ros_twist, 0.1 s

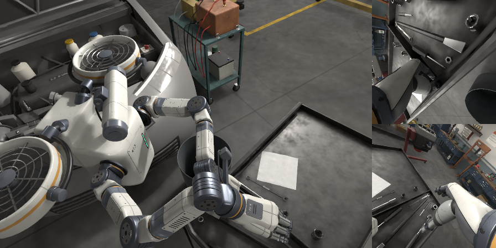R 572 -218 1119, 10 10 -99, 100 0 10, 96, tips 15 -12 123, 21 106 124, 4 106 125, -13 107 122, -28 104 102. L 461 -39 883, -5 59 -80, -77 49 41, 0, tips 15 -39 125, 16 -56 126, 6 -44 75, -10 -40 66, -22 -39 60. Camera 512 -434 1744, -26 59 -76, 96 26 -12

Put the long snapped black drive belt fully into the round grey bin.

right_twist: {linear: {x: 0.000, y: 0.000, z: 0.000}, angular: {x: 0.00, y: 0.00, z: 0.00}}
right_gripper: {position: 0.096}
right_thumb: {thumb_x: 0.000, thumb_y: 0.000, thumb_z: 0.000}
right_index: {index_x: 0.000, index_y: 0.000, index_z: 0.000}
right_middle: {middle_x: 0.000, middle_y: 0.000, middle_z: 0.000}
right_ring: {ring_x: 0.000, ring_y: 0.000, ring_z: 0.000}
right_little: {little_x: 0.000, little_y: 0.000, little_z: 0.000}
left_twist: {linear: {x: 0.000, y: 0.000, z: 0.000}, angular: {x: 0.00, y: 0.00, z: 0.00}}
left_gripper: {position: 0.000}
left_thumb: {thumb_x: 0.000, thumb_y: 0.000, thumb_z: 0.000}
left_index: {index_x: 0.000, index_y: 0.014, index_z: -0.006}
left_middle: {middle_x: 0.000, middle_y: 0.000, middle_z: 0.000}
left_ring: {ring_x: 0.000, ring_y: 0.000, ring_z: 0.000}
left_little: {little_x: 0.000, little_y: 0.000, little_z: 0.000}
